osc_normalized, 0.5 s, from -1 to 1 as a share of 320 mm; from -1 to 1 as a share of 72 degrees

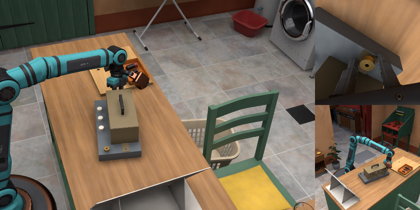R 728 -23 67, -12 -23 -97, 94 30 -19, 36. Base. Camera -6 -1228 1312, 47 57 -67, 80 -60 5

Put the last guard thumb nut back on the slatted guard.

[0.012, 0.030, 0.124, 0.000, 0.000, 0.000, 0.35, 0.000, 0.000, 0.000]
